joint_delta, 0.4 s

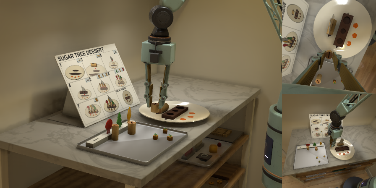R joints -11 25 123 -1 32 116, 628 117 90, 2 0 -100, -97 25 -2, 34. Torso joints 19. Base. Camera 583 1933 608, 6 -96 -26, -100 -7 4

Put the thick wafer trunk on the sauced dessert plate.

R521466569504474573497 B500500500
